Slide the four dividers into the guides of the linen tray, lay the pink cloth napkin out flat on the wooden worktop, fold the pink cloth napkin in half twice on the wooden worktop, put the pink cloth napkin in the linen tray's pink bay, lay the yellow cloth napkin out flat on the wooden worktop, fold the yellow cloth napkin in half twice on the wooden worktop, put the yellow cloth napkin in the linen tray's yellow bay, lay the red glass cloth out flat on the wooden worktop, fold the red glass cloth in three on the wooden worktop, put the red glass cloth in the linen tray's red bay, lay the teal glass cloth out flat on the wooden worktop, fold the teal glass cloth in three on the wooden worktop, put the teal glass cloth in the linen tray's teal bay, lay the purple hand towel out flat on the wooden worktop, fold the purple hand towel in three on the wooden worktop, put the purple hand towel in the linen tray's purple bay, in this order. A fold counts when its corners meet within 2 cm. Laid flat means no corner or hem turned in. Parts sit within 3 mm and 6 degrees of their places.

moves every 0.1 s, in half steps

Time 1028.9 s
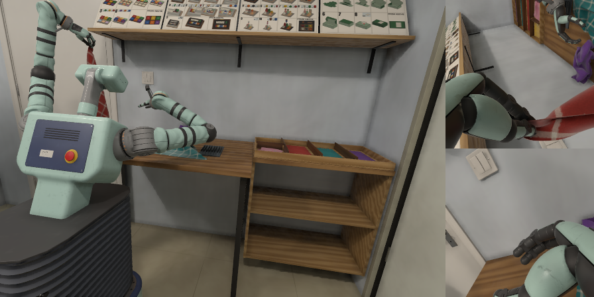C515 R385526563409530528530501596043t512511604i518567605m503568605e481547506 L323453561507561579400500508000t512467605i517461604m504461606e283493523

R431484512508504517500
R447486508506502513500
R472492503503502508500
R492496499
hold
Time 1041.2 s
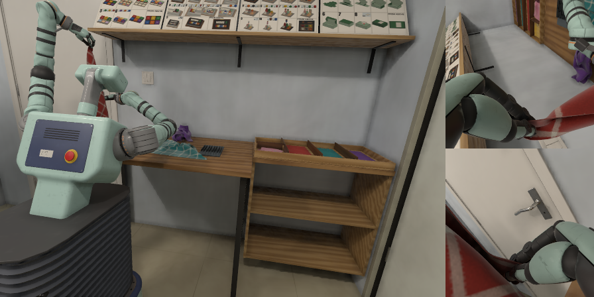C515 R323521575404518477476499597000t513537605i519542605m505537604e428549532 L323453561507561579400501508000t512467605i517461604m504461606e283493523

hold
hold
hold
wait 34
R514488496503498494500 L502500496
R526478495507498487500 L500504496
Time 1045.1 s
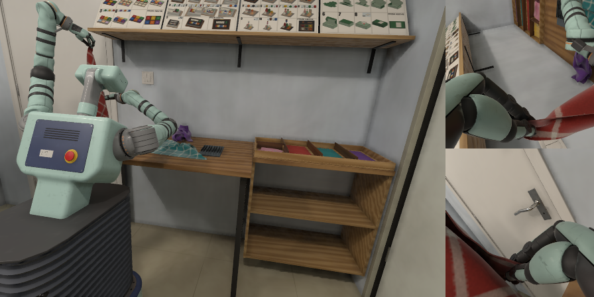C515 R325520575405521477476499597000t513537605i519542605m505537604e429548532 L323453561507561579400501508000t512467605i517461604m504461606e282493523

R534472494510496481500 L498506496
R540468495513496476500 L498508498
R544464495517496474500 L496510498
R546464495517494474500 L496508498
R546464495515494472500 L498508500
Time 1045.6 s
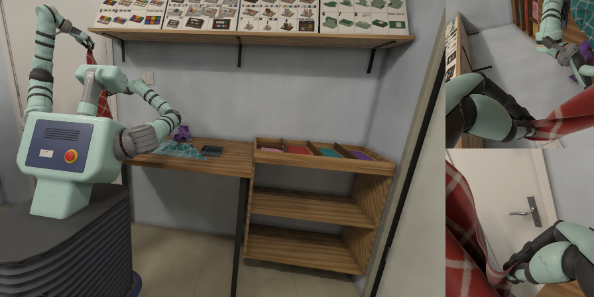C515 R336512575414545477471492595000t513538605i519542606m505537604e434537531 L321456561507561579400501508000t512467605i517461604m504461606e279496524

R548464496515496472500 L498508500
R548464496515496474500 L498508498
R548466496515496474500 L498508496
R547466492515494472500 L498508496
R545464491517494472500 L498510496
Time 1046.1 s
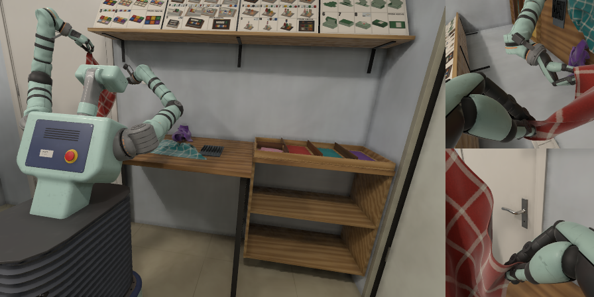C515 R349504574430569482463487592000t513538605i519542606m505537604e437525528 L320460561507561579400501508000t512467605i517461604m504461606e277499525

R541462489517496474500 L498512496498502500500
R539462485515496474500 L498512498
R536460484515496472500 L498512500498502500500
R534458482515496472500 L498510498498502500500
R534458480515496474500 L500512498496502502500
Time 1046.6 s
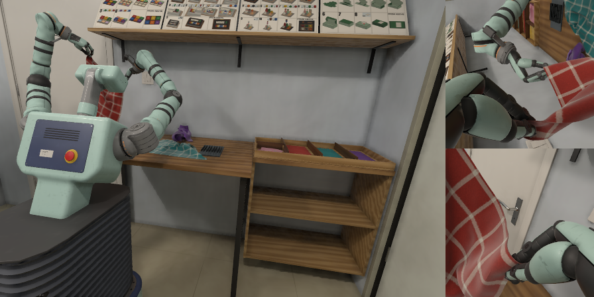C515 R360495571450586491456484588000t513538605i519542606m505538604e437512523 L319464562508563578400501510000t512467605i517461604m504461606e273502526

R534458480517496474500 L500512498496504502500
R534460480517496472500 L500512498
R534462480515496472500 L500512498498502500500
R534462480515496474500 L498512496498502500500
R534462480515494474500 L498512496498502500500
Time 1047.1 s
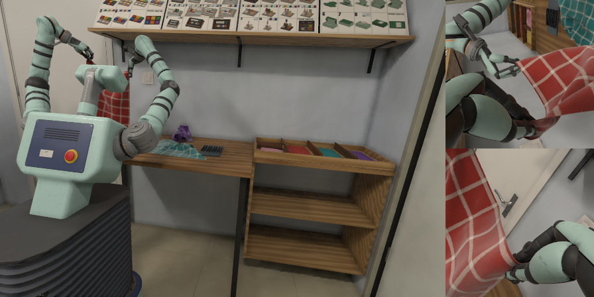C515 R370485567473596503448483584000t513538605i519542606m505538604e435501517 L318469562509564576401500512000t512467605i517461604m504461606e271505527

R534462478517496472500 L500512496496504500500
R534462478517496472500 L500514496
R534464480515496474500 L498512496498502500500
R530466480515496474500 L498510496498502500500
R526470483512496478500 L500508498498502500500
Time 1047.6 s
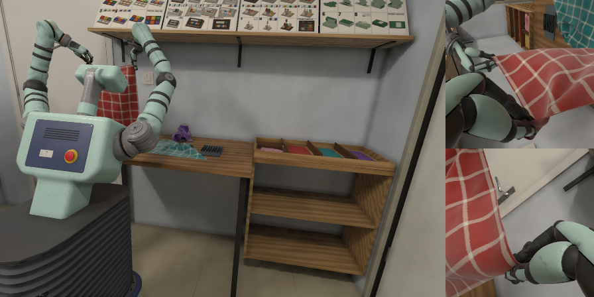C515 R379476562498599517440485579000t513538605i519542605m505538604e432493510 L318473562511566574401501514000t512467605i517461604m504461606e268509527

R520476485508498485500 L500506498498502500500
R513486490505500491500
hold
hold
hold
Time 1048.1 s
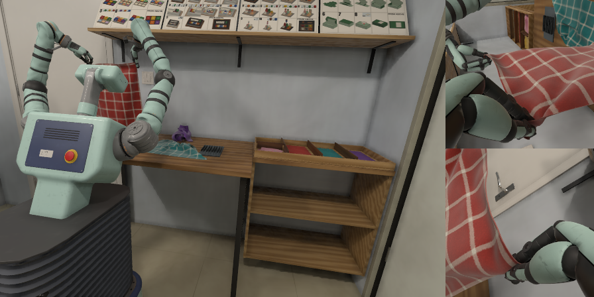C515 R381474561503598519439486578000t513538605i519542605m505538604e431491508 L317474562511567574401501515000t512467605i517461604m504461606e267510527

hold
R502496496
L503496496
hold
hold
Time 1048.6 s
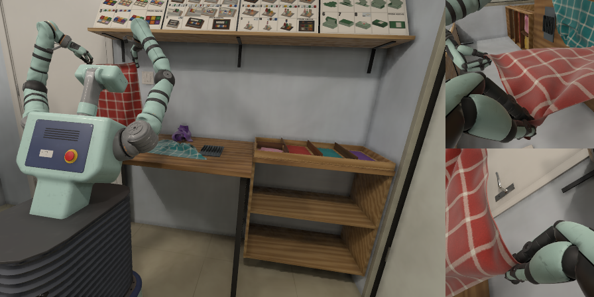C515 R381473561503598519439486578000t513538605i519542605m505538604e431490508 L318474562511567574401501515000t512467605i517461604m504461606e267510527

hold
hold
hold
hold
hold
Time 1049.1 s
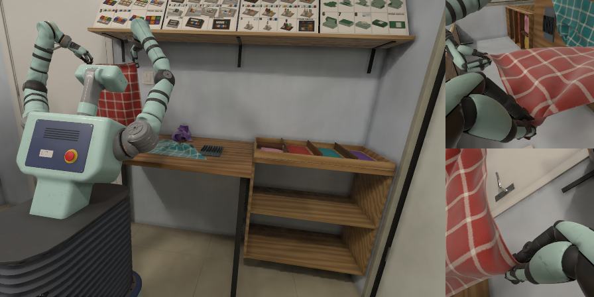C515 R381473561503598519439486578000t513538605i519542605m505538604e431490508 L318474562511567574401501515000t512467605i517461604m504461606e267510527

hold
hold
hold
hold
hold
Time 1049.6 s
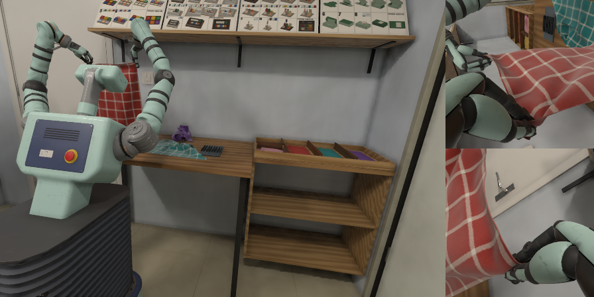C515 R381473561503598519439486578000t513538605i519542605m505538604e431490508 L318474562511567574401501515000t512467605i517461604m504461606e267510527

hold
hold
hold
hold
hold
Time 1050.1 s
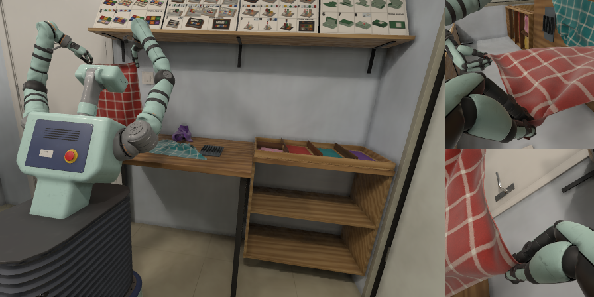C515 R381473561503598519439486578000t513538605i519542605m505538604e431490508 L318474562511567574401501515000t512467605i517461604m504461606e267510527

hold
hold
hold
hold
hold
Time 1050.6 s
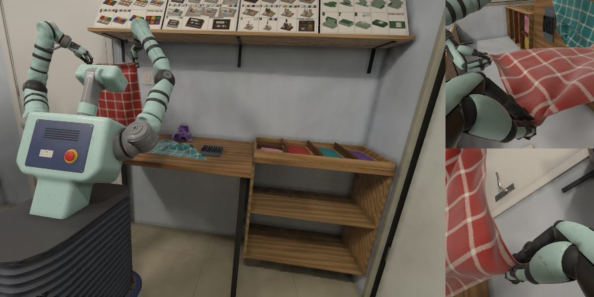C515 R381473561503598519439486578000t513538605i519542605m505538604e431490508 L318474562511567574401501515000t512467605i517461604m504461606e267510527

hold
hold
hold
hold
hold
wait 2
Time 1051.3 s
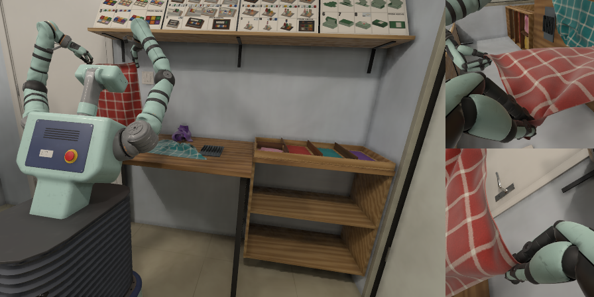C515 R381473561503598519439486578000t513538605i519542605m505538604e431490508 L318474562511567574401501515000t512467605i517461604m504461606e267510527

hold
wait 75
R506498497 L503496496 B500501500
R507498495 L507496495 B500502500
R509496495 L510496497e513504510 B500503500
R511496495 L511496495 B500505500
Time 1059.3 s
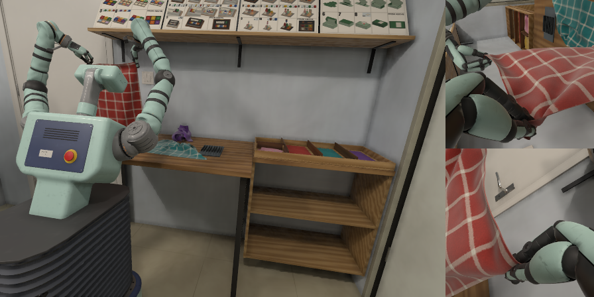C515 R381473561503598519439486578000t513538605i519542605m505538604e431491508 L318474562511567574401501515000t512467605i517461604m504461606e267510528

R513498494 L513498494 B501506500
R513496492 L513496494 B501507500
R519498492 L517496494 B500509501
R521496491 L521496491 B500510501
R521496491 L521496489 B501510500
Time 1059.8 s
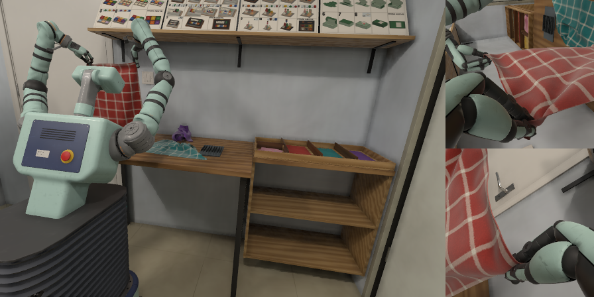C515 R381474561503598519439486578000t513538605i519542605m505538604e430492509 L318474562511567574401500514000t512467605i517461604m504461606e265509530

R525498493 L525498493 B501511500
R529498492 L530498494 B501513501
R529498490 L527496493 B501514501
R527496491 L527496491 B501514500
R529496490 L531496488 B501514500
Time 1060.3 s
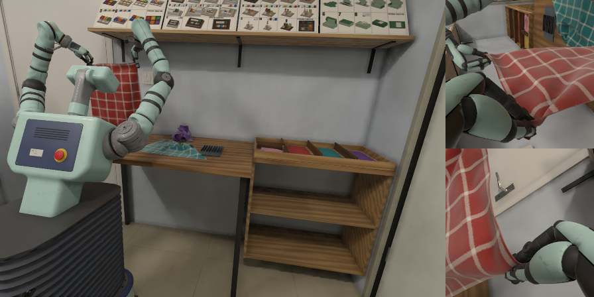C515 R381473561503598519439486578000t513538605i519542605m505538604e429493510 L318474562511567574401501514000t512467605i517461604m504461606e262508533

R533498490 L533496490 B501515501
R535498490 L533496490 B501516501
R533496490 L533498490 B501516500
R531496490 L533498490 B501516500
R535498488 L533496490 B501517501
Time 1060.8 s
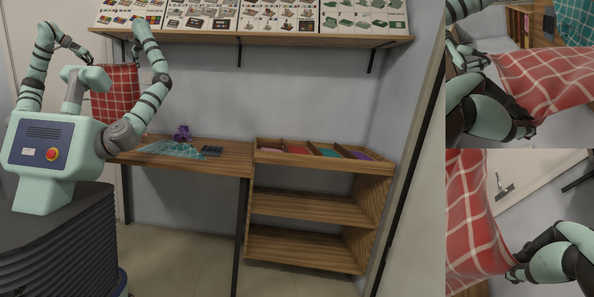C515 R381473561502598520439486578000t513538605i519542605m505538604e427494510 L318474562511567574401500514000t512467605i517461604m504461606e258506536

R535498488 L533496490 B501517501
R533496490 L533498490500502500500 B501517501
R533496490 L533496490 B500516500
R531498490 L533496490 B500516500
R533498488 L533496490 B501516501
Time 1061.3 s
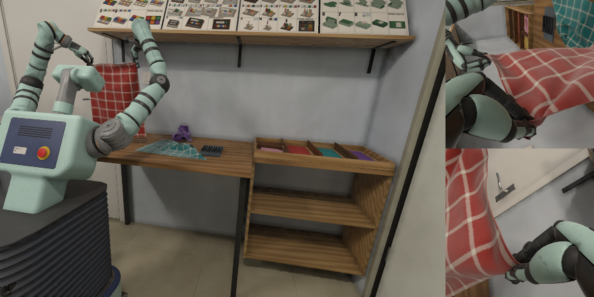C515 R381474561502598519439486578000t513538605i519542605m505538604e424495510 L318474561511567573401500514000t512467605i517461604m504461606e254503539

R531496490 L531498492 B501515501
R529498492 L529498492e528502513 B501515500
R529498490 L529496490 B501514500
R527496491 L527496491 B501513501
R525496491 L525498491 B501513501
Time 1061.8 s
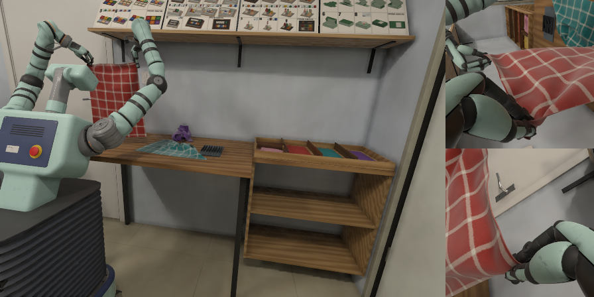C515 R381474561502598519438486578000t513538605i519542605m505538604e421496509 L318474561511567574401500514000t512467605i517461604m504461606e252502542

R523496491 L521498493 B501512500
R519498494 L519498494 B501510500
R519498494500502500500 L519496494 B500509500
R519496494 L519496494 B500509500
R515496492 L515496492502502500500 B501508501
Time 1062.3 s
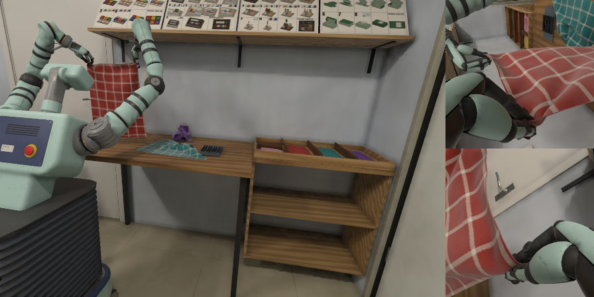C515 R382474561502598519439486578000t513538605i519542605m505538604e418497509 L318474562511567573401500514000t512467605i517461604m504461606e251501543

R509496493 L509496495 B501506501
R508498497 L508498497500500500500 B500504500
R508498497 L507498495 B500503500
R507496493 L505496493 B500503500
hold
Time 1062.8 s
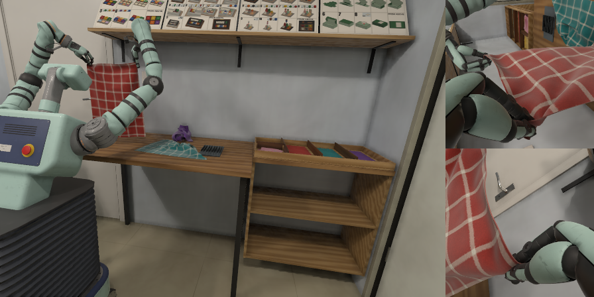C515 R381474561502598519439486578000t513538605i519542605m505538604e417497509 L318474562511567574401500514000t512467605i517461604m504461606e250500544

hold
hold
R500498498
hold
hold
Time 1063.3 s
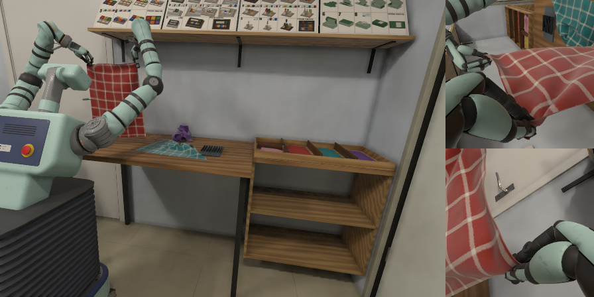C515 R381474561502598519439486578000t513538605i519542605m505538604e417497509 L318474562511567574401500515000t512467605i517461604m504461606e250500544

hold
R490498487502502502500 L491498489
R483498476505504505500 L482498482
R473498463505508507500 L471498473
R466498454505510509500 L464500466
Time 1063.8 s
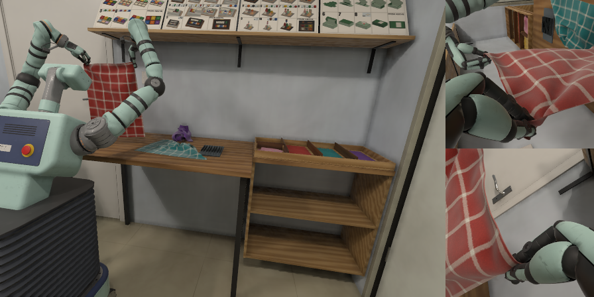C515 R378474557500598522442482580000t513538605i519542605m505538604e420498507 L315474558511566574401500514000t512467605i517461604m504461606e246500543

R464498450507510511500 L461500464
R466500448507510511500 L463498464
R468500449507510511500 L463498464
R468498449505510511500 L463500462
R468498449505510511500 L463500464
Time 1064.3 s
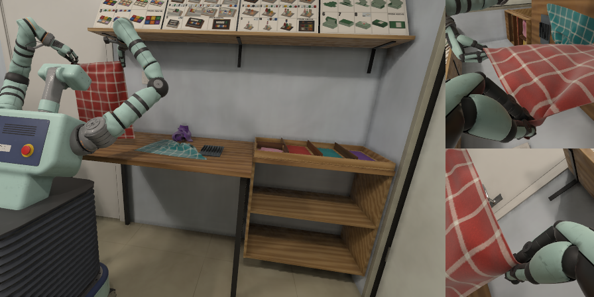C515 R369474544493595529453471583000t513538605i519542605m505537604e425498501 L304475549511566574401501515000t512467605i517461604m504461606e236500538

R468498449507510511500 L464498466
R468498449507510511500 L464500466
R470498451505510511500 L464500466
R475498461505508509500 L470498471
R483498472505504507500 L479496478
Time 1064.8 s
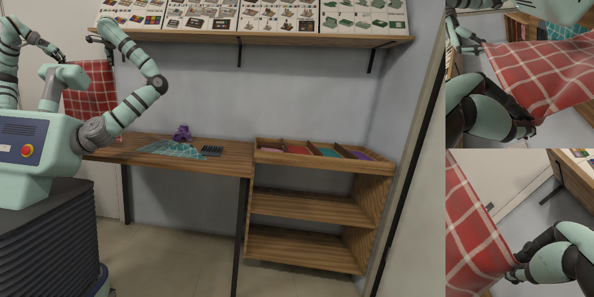C515 R360475532486592537465461585000t513538605i519542605m505537604e426496495 L295475540511566574401501515000t512467605i517461604m504461606e227500533

R492498485 L490496487
hold
hold
L500498498
hold
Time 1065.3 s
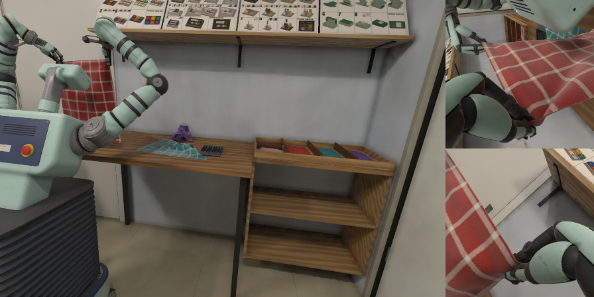C515 R359475530485591538466459585000t513538605i519542605m505537604e427496494 L294475539511567574401500515000t512467605i517461604m504461606e226500532

R498496496 L498498498
R498496496 L496498498
hold
hold
hold
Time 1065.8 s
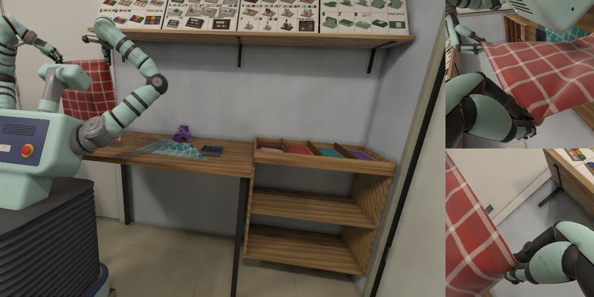C515 R359475530485591538466459585000t513538605i519542605m505537604e426495494 L293475539511567574401500515000t512467605i517461604m504461606e226500532

hold
hold
hold
hold
hold
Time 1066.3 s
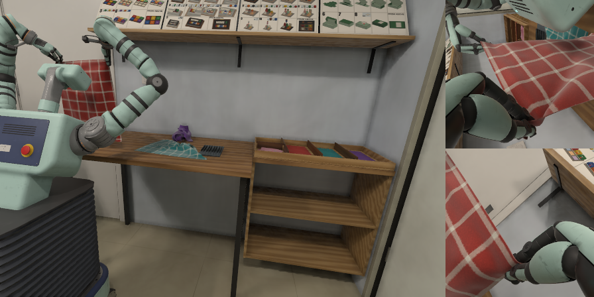C515 R359475530485591538466459585000t513538605i519542605m505537604e426495494 L293475539511567574401500515000t512467605i517461604m504461606e226500532

hold
R500510500498502500500 L502510500
R501526506496504498500 L503524506498500500500
R500536514494504497500 L505534509496500500500
R500538518492504497500 L506538513496500500500e495532523
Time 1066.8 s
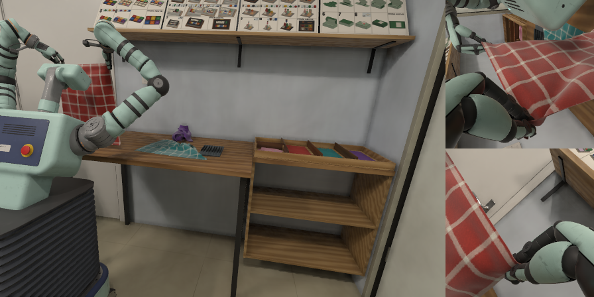C515 R359480532487593535467462587000t513538605i519542605m505537604e428497495 L294481541511568573401500514000t512467605i517461604m504461606e224503534

R501540524490506497500 L506540519494502501500
R504540530490506497500 L507540525
R504536536491506495500 L506536530496500500500
R507534537491506495500e499518526 L506534536496500500500
R505534540490506497500 L507534537494500501500
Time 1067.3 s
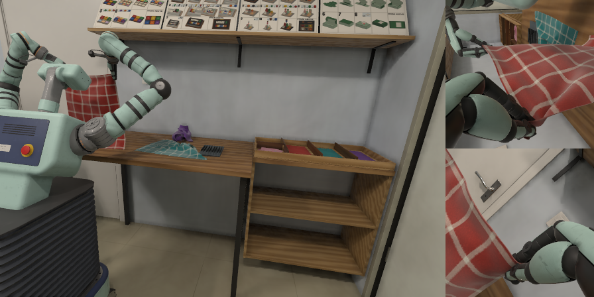C515 R360492541492596527471472591000t513538605i519542606m505537604e429501499 L296492549511570570401501515000t512467605i517461604m504461606e223512539

R505534542492506497500 L505534540494500501500
R507532539492506497500 L505534542496500498500
R507532539490504497500 L507534541496500497500
R505532538490504497500 L505534542494500497500
R507532537492504497500 L505534540494500497500
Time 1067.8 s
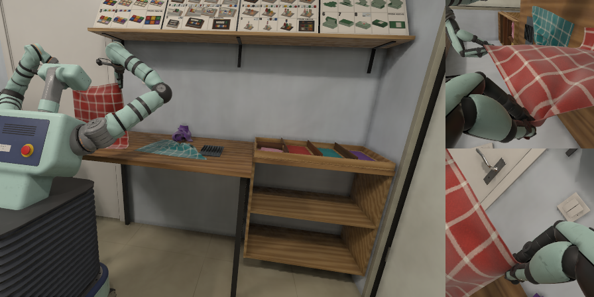C515 R362502552495598518475482595000t513538605i519542606m505537604e428505504 L298503561512574566401503515000t512467605i517461604m504461606e222522544

R505534538492504497500 L507534539494500497500
R505536540492506497500 L507534539494500497500
R505536540492506497500 L505534538494500497500
R507534539492504499500 L504536536494500497500
R505536538492502499500 L504536536496500497500e510546517
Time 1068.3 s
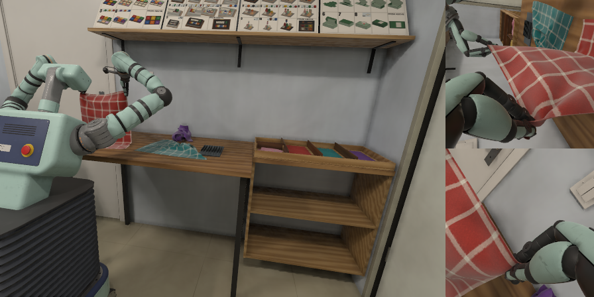C515 R363511563498599510478490597000t513538605i519542606m505537604e427509510 L299512571515578561401507515000t512467605i517461604m504461606e222532547

R505538538492504497500 L506536536496500498500
R504536536492504497500 L506536534494500499500
R504534532492504499500 L504534530494500497500
R503530528494504499500 L503528526496500498500
R503522522496502498500 L503520522498500498500
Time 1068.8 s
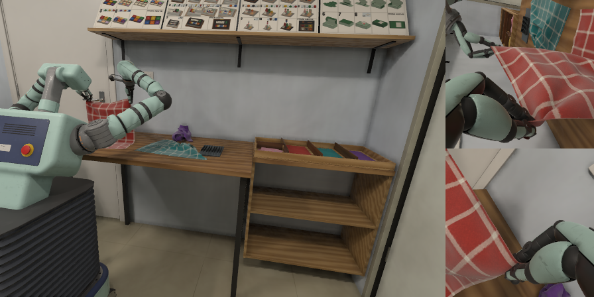C515 R365523574500600501482499598000t513538605i519542606m505537604e425514515 L301524582517581556402510515000t512467605i517461604m504461606e224542550

R501510510 L501510512
L500502502500500500500
L500496496
hold
hold
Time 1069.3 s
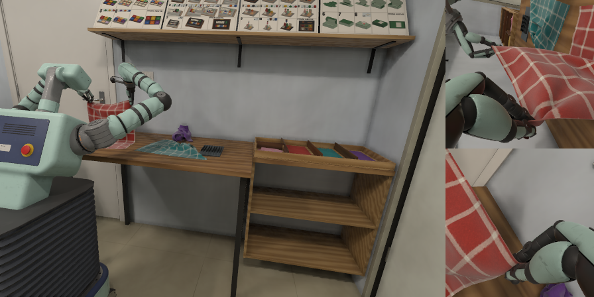C515 R365525575500600500482500598000t513538605i519542606m505537604e425515516 L301525583517581556402511514000t512467605i517461604m504461606e224544550

hold
R502498500
L502496498
hold
R500496498
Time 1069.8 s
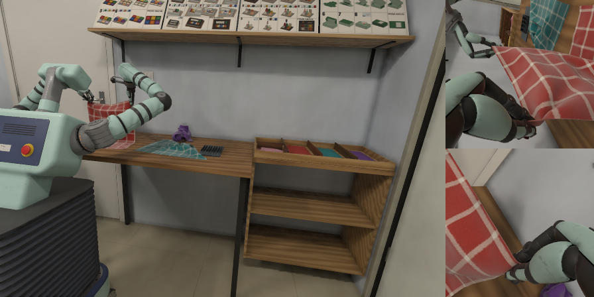C515 R365525575500600500482500598000t513538605i519542606m505537604e425515516 L301525584517581556402511514000t512467605i517461604m504461606e224543550

hold
hold
hold
hold
hold
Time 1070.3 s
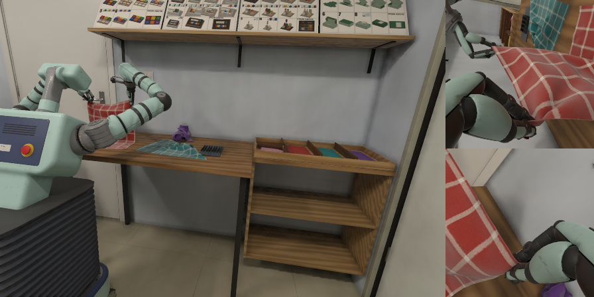C515 R365525576500600500482500598000t513538605i519542606m505537604e425515516 L301525584517581556402511514000t512467605i517461604m504461606e224543550

hold
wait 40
R501508506498500500500 L503508508498500498500
R502520516496500498500 L504518516496502498500
R503530524496502498500 L505528524494502499500
R503534526496502498500 L505532528494500497500
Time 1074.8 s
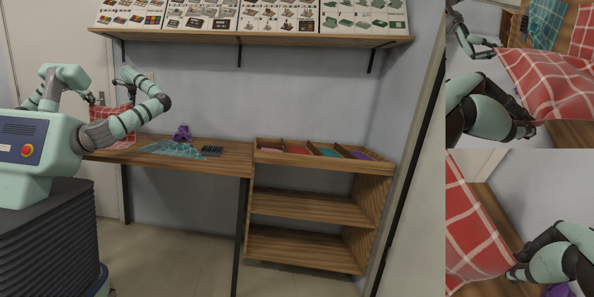C515 R365529579501600497482503598000t513538605i519542606m505537604e424517518 L302529587519583553402512515000t512467605i517461604m504461606e225547551

R505536528494502499500 L506534530492500497500
R506538530494502499500 L504536530492500497500
R504540530494502499500 L506538530494500497500
R504540530494502499500 L506538532494502497500
R504540530496502498500 L506538532492502497500e523536509
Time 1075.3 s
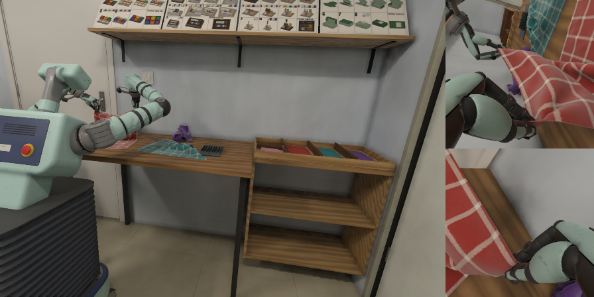C515 R367541588502600491484509598000t513538605i519542606m505537604e422523523 L303541596522586547403517515000t512467605i517461604m504461606e228555552

R504540532496502498500 L504538532492500497500
R504538534496502498500 L506538532494500497500
R504536532496502500500 L506538532494502497500
R506536532496502500500 L504536532493502495500
R506536534 L504536534493500495500
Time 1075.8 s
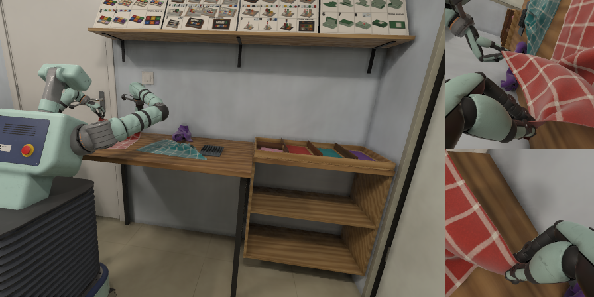C515 R368552597502599486486515598000t513538605i519542606m505537604e418529528 L305552605526588539403521515000t512467605i517461604m504461606e233563554

R506538534498500498500 L506536534493500495500
R508538533496502498500 L504534532494500497500
R506536536 L504534532494500497500
R506536536498502498500 L504534534495502495500
R506534534 L506534536495502493500
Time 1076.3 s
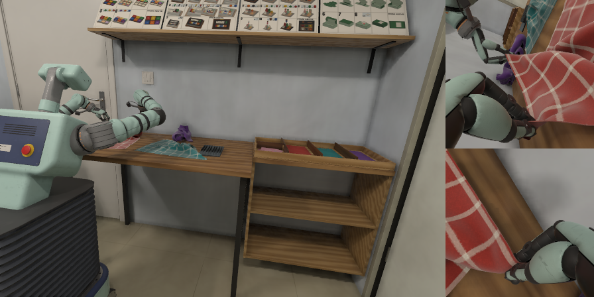C515 R370563608503598482487519597000t513538605i519542606m505537604e413535533 L306563615530590533405527514000t512467605i517461604m504461606e239567555

R506534534 L506532536493502493500
R506532534502502500500 L504530536493500493500
R506530534 L504530536493500493500
R506530534 L504530534493502493500
R506528534 L504528532493502495500
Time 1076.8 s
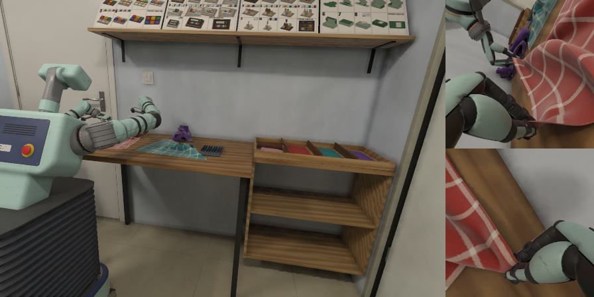C515 R371573618503598481488519597000t513538605i519542606m505537604e406541538 L308573626537589525407535514000t512467605i517461604m504461606e248568557

R505524528 L501522526496500497500
R505518522 L502516520498500496500
R501506510 L501506510498500498500
R500498500 L500498500
hold
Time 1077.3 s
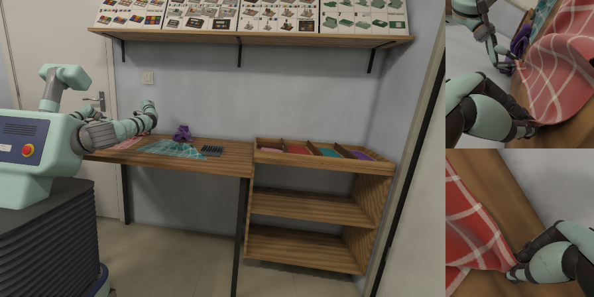C515 R372578624503598482488518598000t513538605i519542606m505537604e400543540 L308577631540589522408538513000t512467605i517461604m504461606e254564559

hold
hold
hold
R499496494 L499496494
hold
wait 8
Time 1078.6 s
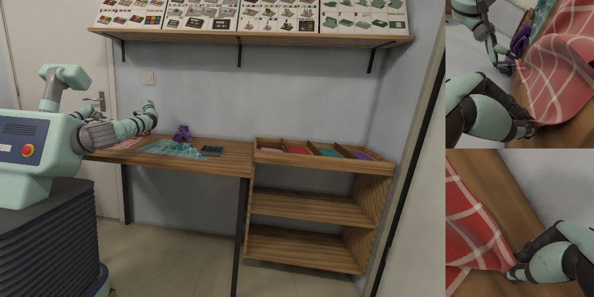C515 R372578623503598482488518598000t513538605i519542606m505537604e400543540 L308577631540589522408538513000t512467605i517461604m504461606e253564559

B503500500
B512500501
B521500501
B522500501
B514501501
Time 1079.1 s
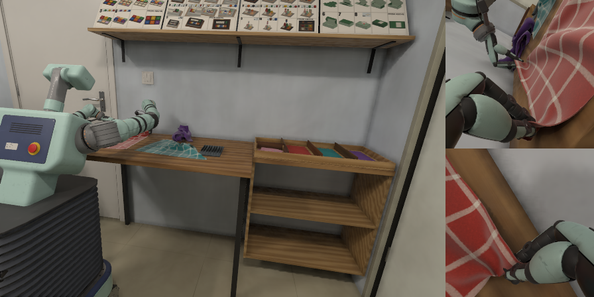C515 R373579631503598482488519598000t513538605i519542606m505537604e401543547 L309578639540589522408538513000t512467605i517461604m504461606e255564566

hold
hold
L498488486
hold
hold
